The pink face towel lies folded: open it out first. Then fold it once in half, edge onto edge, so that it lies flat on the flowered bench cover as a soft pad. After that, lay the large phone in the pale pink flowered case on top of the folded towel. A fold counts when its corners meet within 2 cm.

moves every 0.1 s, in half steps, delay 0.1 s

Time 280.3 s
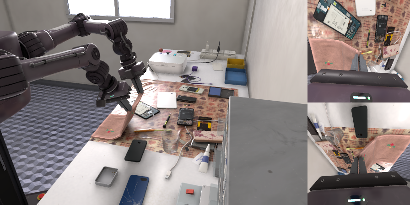C529 R471631461542586530410534527003e409558374 L482632498532594490590466473004e409568558

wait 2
R503498497 L503498497
R507500496 L507500496
R507516496 L507516496
R502534499 L502534499
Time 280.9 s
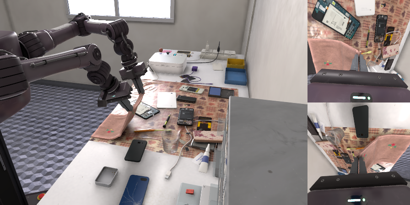C529 R473632460542586530410534527003e409558374 L483632497532594490590466473004e410568557

R487550503498500499500 L487548503499500498500
R469556508496502499500 L466554510
R439542519493504496500e505512520 L441542517499500496500
R419526526491504495500e504498532 L421526524498502493500
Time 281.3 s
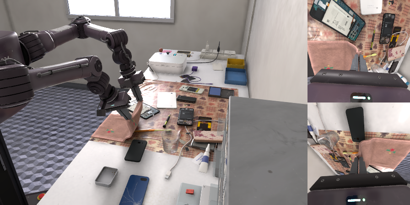C529 R469643462542586528410535527003e411563376 L479643499533594490590466473004e408571559

R410522526488504497500e504498540 L412522526498502493500
R412528526488506497500e505506551 L415526525497502495500
R423536523490506497500e504512549 L426534522499500496500
R433542519492504498500e503518551 L437542518499500496500
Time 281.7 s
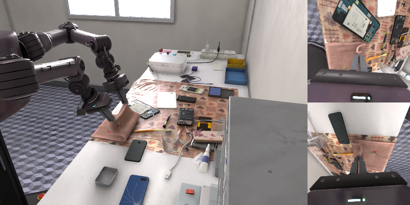C529 R449649468545587519412540527003e411563384 L461649505537592488588461473004e389579568

R444546516492502498500 L444548516
R451550514494502498500 L453548514499502498500
R464546509496502499500e502540532 L464544509499502496500
R476540506496502499500e501550519 L476538506
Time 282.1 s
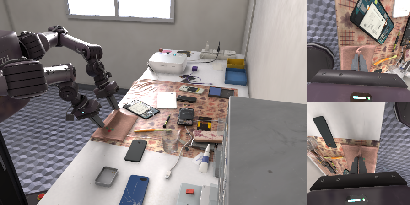C529 R438660472547587514413542527003e412568394 L450660509539591487587459473004e372584570

R485534502e501540513 L482532504e480504499
R489528501500500500521e500534508 L487528503500500500521e488506497
R491516502500500500500e501524502 L492516500
hold
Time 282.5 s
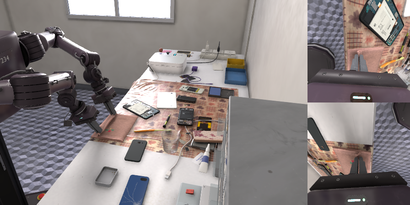C529 R435667473546588512413542527003e412577396 L446668510539591487587459472004e367585570

hold
hold
hold
hold
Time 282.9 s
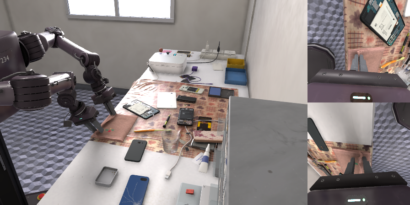C529 R435668473547588512413542527024e412578396 L446668510539591487587459472009e367585570

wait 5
R499500498
hold
R499498498
hold
hold
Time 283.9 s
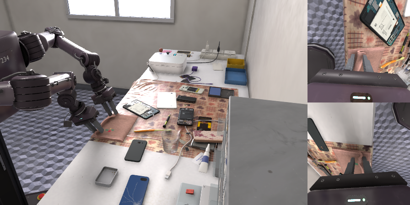C529 R435668473547588512413542527024e412578396 L446668510540591487587458472025e367585570

R496488499 L496486499
R494474500 L494474500
R491464502 L489466501
R489462501 L487462503
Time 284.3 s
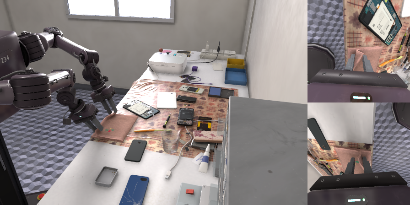C529 R435664473547588512414542527024e412577396 L446664510540591487587458472025e365585570

R492466500 L489466501
R494474500 L494476500
R498486501 L496488499
hold
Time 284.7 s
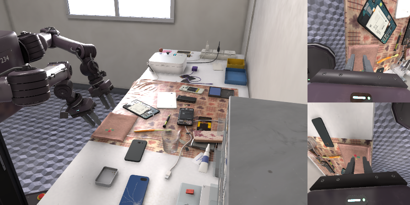C529 R433658473547588512413542527024e412574396 L444658510540591487587458472025e362586569

hold
L498498499
R497498497
hold
R498492493 L502490499498496499500
